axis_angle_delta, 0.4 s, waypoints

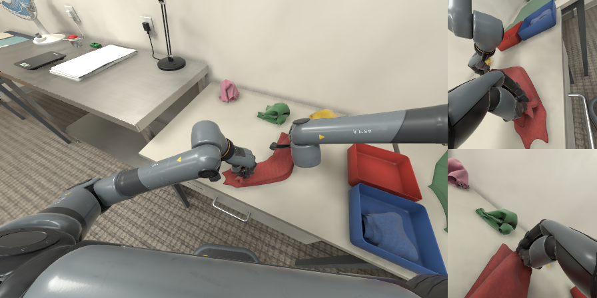R 586 -233 841, 45 -13 -88, 85 -24 47, 0, tips 16 51 119, 24 55 124, 6 57 124, -13 52 121. L 387 -27 841, 0 0 -100, -30 95 0, 0, tips 16 -46 120, 24 -58 125, 6 -57 124, -13 -52 121. Base. Head 6 52. Camera 125 8 1314, 61 6 -79, 10 -99 0

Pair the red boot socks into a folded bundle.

right position: 0.3 0.4 0.8; thumb: 0.6 2.1 -1.2; index: -0.2 -1.8 -0.9; middle: 0.0 -1.1 -0.5; ring: 0.0 0.0 0.0
left position: 0.1 0.7 -0.9; thumb: 0.5 -2.6 -1.5; index: -0.2 2.1 -0.9; middle: 0.0 1.1 -0.5; ring: 0.0 0.0 0.0
base: 0.0 0.0 0.0
head: -0.1 0.0
